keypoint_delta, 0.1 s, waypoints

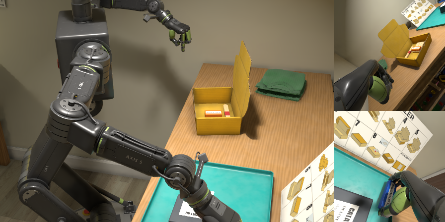R 123 807 745, 1 100 1, 91 0 -41, 85, tips 15 -3 124, 21 96 126, 4 97 125, -13 92 122, -28 93 107. L 58 709 1753, 22 97 -14, -80 26 54, 0, tips 21 -44 81, 18 -48 125, 6 -43 74, -10 -40 67, -22 -38 60. Base. Camera 1732, -1 50 86, 100 2 0

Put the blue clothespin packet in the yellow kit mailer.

R503485503513501495488501506t500514501i500493501m500495501r500500500 L500500500500500500500500500t500500500i500499501m500500500r500500500l500500500 B500500500
